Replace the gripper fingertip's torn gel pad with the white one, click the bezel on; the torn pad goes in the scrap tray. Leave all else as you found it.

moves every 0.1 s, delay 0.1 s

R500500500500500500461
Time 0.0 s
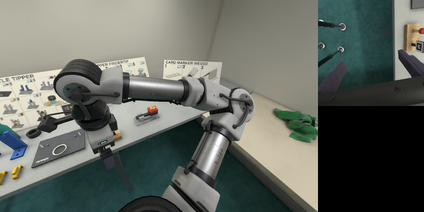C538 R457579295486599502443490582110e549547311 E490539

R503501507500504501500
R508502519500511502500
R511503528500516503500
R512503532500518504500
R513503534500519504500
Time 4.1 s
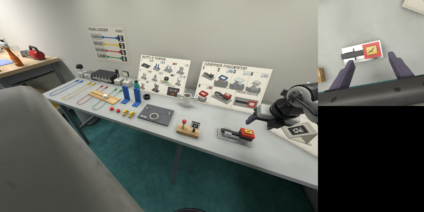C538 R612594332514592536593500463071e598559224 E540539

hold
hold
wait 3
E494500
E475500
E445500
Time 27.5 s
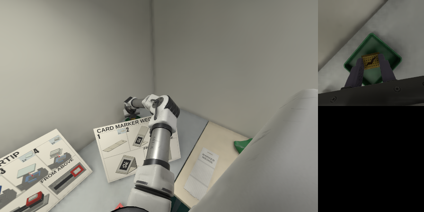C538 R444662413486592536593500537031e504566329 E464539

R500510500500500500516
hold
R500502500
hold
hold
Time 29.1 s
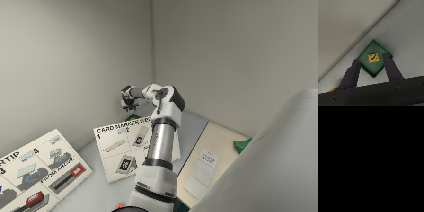C538 R444638412486592536593500537047e507553326 E464539

R503446490e516483490
R505447487e519489490
R506448485e522495491
R506449483e522500492
R506454482e518502494
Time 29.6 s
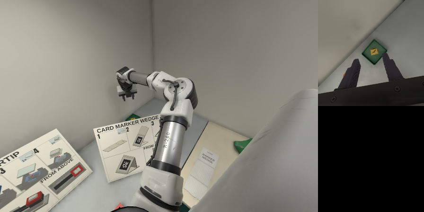C538 R446605406486592537593500537047e519545320 E464539

R506461483e514502495
R504468487e509498495
R503476490e506499497
R502487495
hold
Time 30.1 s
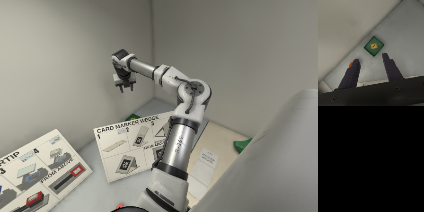C538 R449587399486592537593500537047e524545318 E464539

hold
hold
hold
B498502500
B496506500
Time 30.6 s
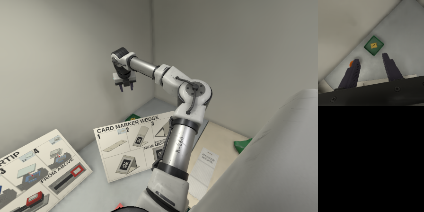C538 R449587399486592536593500537047e524545318 E464539

B493510500
R499499498 B490513500
B487517500
B484520500
B482524500
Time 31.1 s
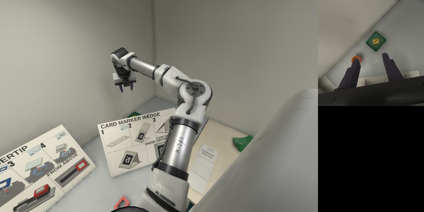C538 R449587398486592536593500537047e524545318 E464539

B480527500
B478530500
B475533500
B473536500
B472538500
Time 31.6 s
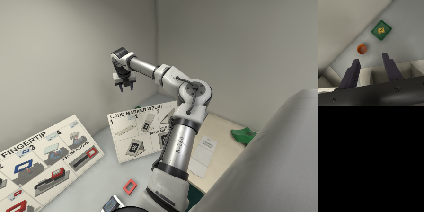C538 R449587398486592536593500537047e525545320 E464539

B470539500
B469541500
B468543500
B467544500
B467544500
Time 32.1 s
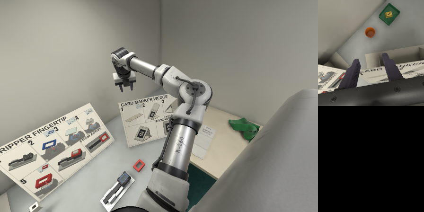C538 R449587398486592536593500537047e524545318 E464539

B467545500
B466545500
B466544501
B467544501
B468543500
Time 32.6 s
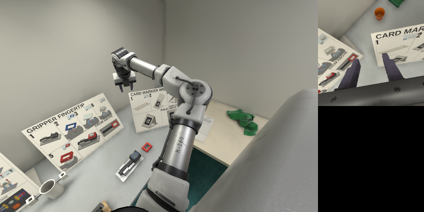C538 R449587398486592536593500537047e525545321 E464539

B469542500
B470540500
B472538500
B473535500
B475533500
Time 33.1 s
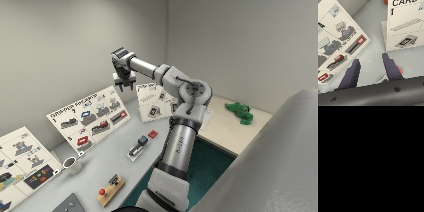C538 R449587398486592536593500537047e525545320 E464539

B477530500
B480527500
B482524500
B484521500
B487518500
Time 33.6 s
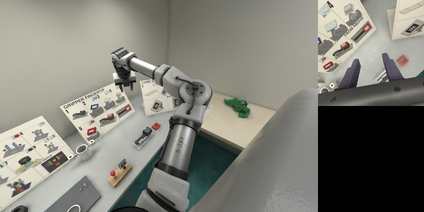C538 R449587398486592536593500537047e524545319 E464539

B490514500
B493510500
B496506500
hold
hold
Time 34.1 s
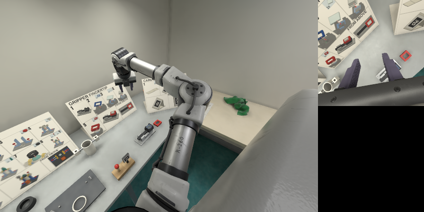C538 R449587398486592536593500537047e524545318 E464539

hold
E509500
E532500
E565500
E599500
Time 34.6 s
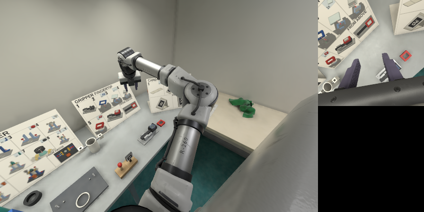C538 R461587402488592537595500531047e530545316 E468539

E624500
E637500
E635500
E618500
E589500
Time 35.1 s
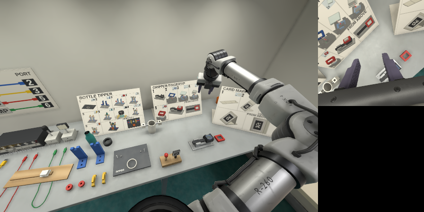C538 R586587383516592536592500460047e582545273 E509539

E553500
hold
hold
hold
hold
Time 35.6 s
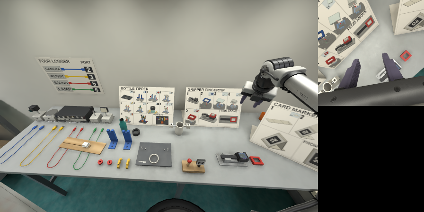C538 R613587365522592532583500444047e589545258 E520539

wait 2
R487503499
R473507497500499500500
R460511495500498500500e505510492
R453513494500497500500e505511493
R448515494500497500500e502505495
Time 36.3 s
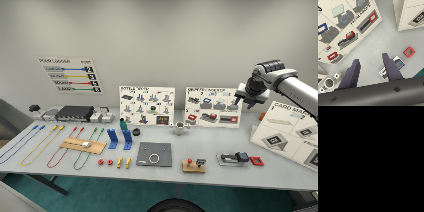C538 R603590364522592532583500445047e590546255 E520539

R446515494500497500500
R446515494
R446515494499498501500
R446515494499497501500
R446515494500497501500
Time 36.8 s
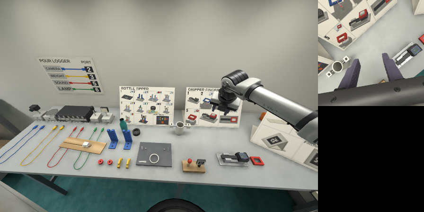C538 R574598360521592534586499449047e589546255 E520539

R446515494500497500500e502513518
R446514494500497500500e502517523
R446514495500497501500
R446513495500497501500
R445513495500497500500
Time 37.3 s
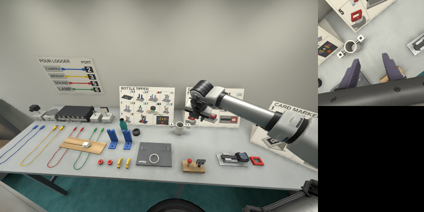C538 R542606356518592535589500454047e588549267 E520539

R445512495500497500500
R445512496499497500500
R445511496499497500500
R445510496500497500500
R445510496500497501500
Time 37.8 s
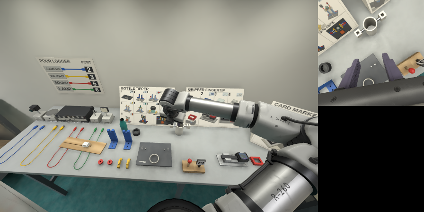C538 R513613353517592535591499459047e578547288 E520539

R444509497500498501500
R444509498500498500500
R444508498500497500500
R444508498500497501500
R444507498500497501500
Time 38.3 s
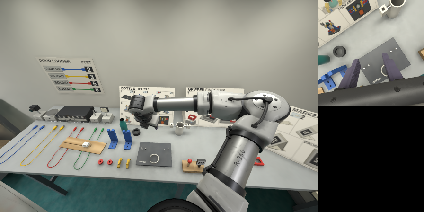C538 R486617352515592536593499462047e562546307 E520539

R444507498500497500500
R444506499500497500500
R444505499500497501500
R444505499500497501500
R444505499500497500500
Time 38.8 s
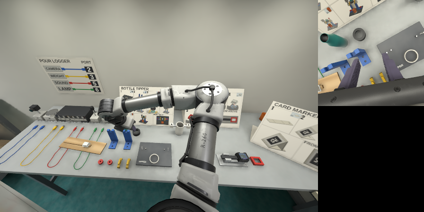C538 R453621351513592537595500468047e530549326 E520539

R444505499
R444505499500497501500
R444505500501497501500
R445505500501497500500
R444505499500497500500
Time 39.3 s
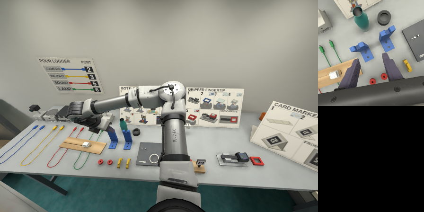C538 R422624350511592537596500472047e501554331 E520539

R444505499500497501500
R444506499500497501500
R445507500501497501500
R446512500501497501500
R450520500500497501500
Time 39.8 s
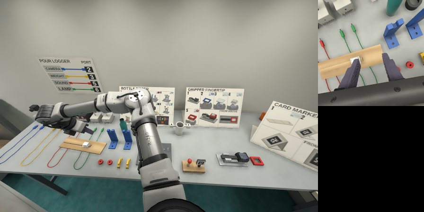C538 R392627349509592538597500477047e473561326 E520539

R464531500500497500500
R480539501501497500500
R492539502501497501500
R498534501
R500525501500499501500
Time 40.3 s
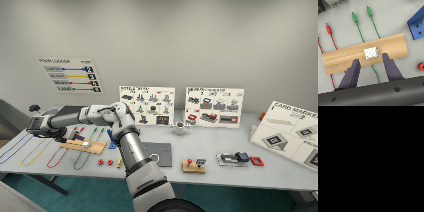C538 R379643349508592538598499482047e462571323 E520539

R500516500
R501508500
hold
R500500501
hold
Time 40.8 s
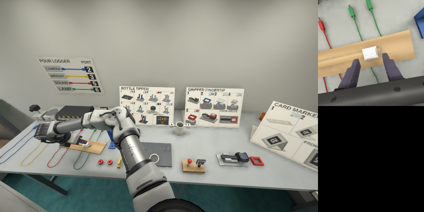C538 R379651349507592538598500482047e462575323 E520539

R500501501
R500508505500499500500
R500516510
R500521510
R500521507
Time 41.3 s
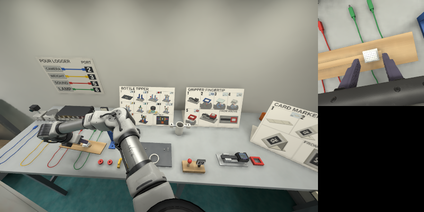C538 R379654352506592538599500483047e462577323 E520539

R500517504
R500512502
R500506500
R501502500
hold
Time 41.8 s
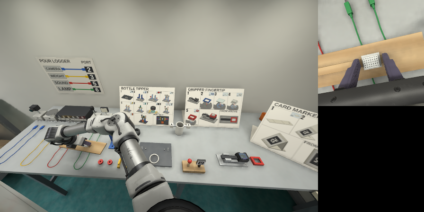C538 R379662354506592538599500483047e460582322 E520539

R500500501500500500477
hold
hold
hold
hold
